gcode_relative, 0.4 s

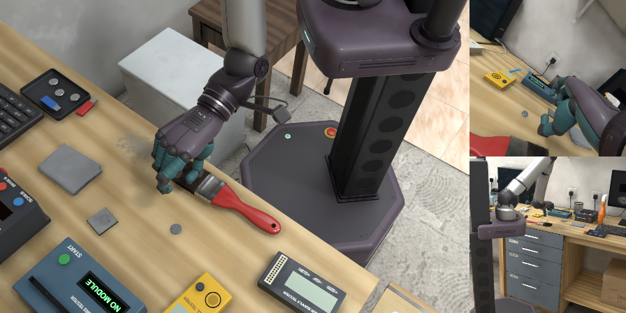R 425 375 81, 36 38 -85, 59 62 52, 27, tips 16 17 107, 16 75 108, 6 44 74, -10 40 66, -21 39 59. Camera 380 781 719, -7 -58 -81, -99 11 1

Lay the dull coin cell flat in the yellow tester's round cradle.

G91 G1 X8.8 Y17.5 Z-33.3 A-10.6 B9.9 C-1.0 S17.3
M100 (thumb) 0.5 2.5 -0.5
M100 (index) 0.5 -4.0 0.0
M100 (middle) 0.0 0.0 1.1
